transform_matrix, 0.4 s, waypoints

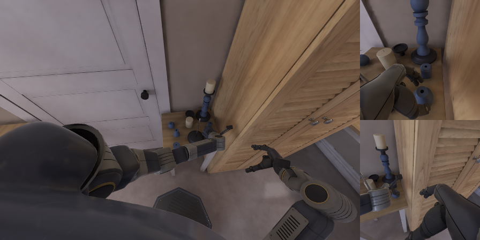R 382 -189 983, 9 49 -87, 98 -18 0, 96, tips 15 -12 123, 23 106 124, 6 106 125, -10 40 66, -22 39 60. L 591 -16 757, 42 -27 -87, -54 -84 0, 48, tips 15 -15 124, 24 -78 125, 7 -78 125, -10 -40 66, -21 -39 60. Base. Camera 101 28 1495, 55 23 -80, 39 -92 0
right matrix: 0.154 0.984 0.087 0.382 0.854 -0.177 0.490 -0.189 0.498 -0.001 -0.867 0.983; gripper: 0.096; thumb: 0.015 -0.012 0.123; index: 0.023 0.106 0.124; middle: 0.006 0.106 0.125; ring: -0.010 0.040 0.066; little: -0.022 0.039 0.060
left matrix: 0.726 -0.543 0.422 0.591 -0.472 -0.840 -0.268 -0.016 0.500 -0.004 -0.866 0.757; gripper: 0.048; thumb: 0.015 -0.015 0.124; index: 0.024 -0.078 0.125; middle: 0.007 -0.078 0.125; ring: -0.010 -0.040 0.066; little: -0.021 -0.039 0.060
base: 0.000 0.000 0.000

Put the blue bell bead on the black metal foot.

right matrix: 0.154 0.984 0.087 0.382 0.854 -0.177 0.490 -0.189 0.497 -0.001 -0.868 0.983; ring: -0.010 0.040 0.067; little: -0.021 0.039 0.060
left matrix: 0.726 -0.543 0.422 0.591 -0.472 -0.840 -0.268 -0.016 0.500 -0.004 -0.866 0.758; gripper: 0.033; thumb: 0.015 -0.023 0.124; index: 0.024 -0.070 0.125; middle: 0.007 -0.069 0.125
